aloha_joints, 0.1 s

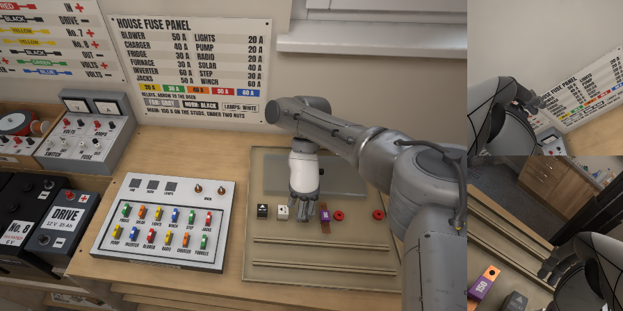R joints 68 43 -81 61 110 -100 -145, 623 -333 91, -1 2 -100, -99 11 1, 43, tips 14 21 134, 26 80 136, 6 81 136, -11 44 71. L joints 97 41 -48 94 69 -105 66, 688 69 619, 0 0 -100, -100 0 0, 104, tips 9 10 133, 25 -112 135, 7 -113 135, -11 -113 131. Torso joints 838. Base. Camera 257 -187 711, 65 4 -76, 2 -100 -3
[1.702, 0.720, -0.844, 1.638, 1.206, -1.840, 1.149, 1.00, 0.009, 0.010, 0.133, 0.025, -0.112, 0.135, 0.007, -0.113, 0.135, -0.011, -0.113, 0.131, 1.184, 0.756, -1.417, 1.068, 1.926, -1.745, -2.534, 0.42, 0.014, 0.021, 0.134, 0.026, 0.080, 0.136, 0.006, 0.081, 0.136, -0.011, 0.044, 0.071, 0.838, 0.000, 0.000, 0.000]

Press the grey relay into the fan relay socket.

[1.700, 0.721, -0.844, 1.641, 1.206, -1.839, 1.150, 1.00, 0.009, 0.010, 0.133, 0.025, -0.112, 0.135, 0.007, -0.113, 0.135, -0.011, -0.113, 0.131, 1.166, 0.706, -1.449, 0.968, 1.888, -1.729, -2.626, 0.42, 0.014, 0.021, 0.134, 0.026, 0.080, 0.135, 0.006, 0.081, 0.136, -0.011, 0.044, 0.071, 0.839, 0.000, 0.000, 0.000]
